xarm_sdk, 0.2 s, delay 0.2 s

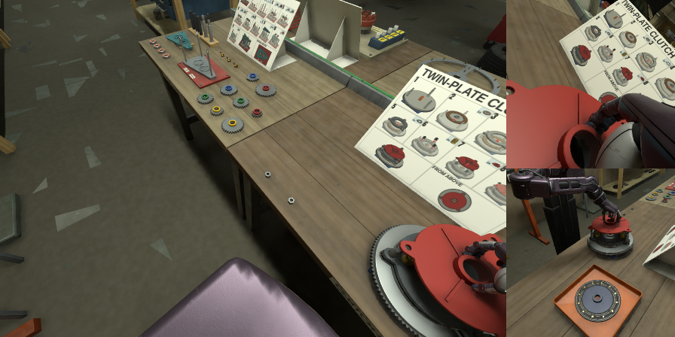R 459 -164 1003, -1 0 -100, 90 44 -1, 47, tips 12 8 105, 19 68 106, 5 67 105, -9 36 47, -18 35 43. Base. Head 50 55. Camera 98 52 1427, 37 44 -82, 77 -64 0
arm.set_servo_cartesian([458.6, -164.5, 1002.5, -179.5, -0.3, 116.3])
arm.set_gripper_position(493)
arm.move_thumb(11.6, 8.1, 104.5)
arm.move_index(19.3, 67.6, 105.8)
arm.move_middle(4.7, 67.2, 105.2)
arm.move_ring(-8.6, 35.9, 47.0)
arm.move_little(-18.2, 35.1, 42.8)
base.move(0.0, 0.0, 0.0)
head.move(50.0, 54.9)

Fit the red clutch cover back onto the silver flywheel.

arm.set_servo_cartesian([458.6, -164.6, 1001.5, -179.9, -1.2, 117.6])
arm.set_gripper_position(336)
arm.move_thumb(13.1, 40.1, 97.6)
arm.move_index(17.3, 50.7, 102.9)
arm.move_middle(5.7, 51.4, 101.2)
arm.move_ring(-8.7, 36.1, 46.9)
arm.move_little(-17.9, 35.1, 42.6)
base.move(0.0, -0.1, 0.0)
